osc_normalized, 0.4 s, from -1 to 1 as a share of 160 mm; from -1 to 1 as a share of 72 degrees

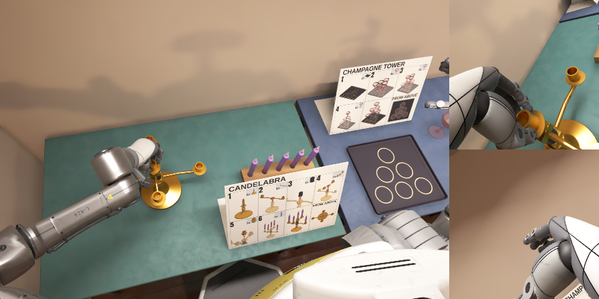R 316 -593 558, 86 50 -11, 51 -80 30, 104, tips 9 -10 133, 25 112 135, 7 113 135, -11 113 131. L 597 128 253, 0 0 -100, -61 79 0, 22, tips 15 -30 134, 25 -69 135, 6 -69 135, -11 -44 63. Base. Camera 185 170 1123, 36 -28 -89, -50 -86 7

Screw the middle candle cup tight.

[0.000, 0.002, 0.001, 0.000, 0.000, 0.000, -1.00, 0.000, 0.000, 0.000, 0.000, 0.000, 0.000, 0.000, 0.000, 0.000, 0.000, 0.000, 0.000, -0.005, 0.003, -0.002, 0.006, 0.005, 0.399, 0.51, -0.002, 0.007, -0.004, 0.001, -0.026, 0.002, -0.005, -0.019, 0.000, 0.000, 0.000, 0.000, 0.000, 0.000, 0.000]
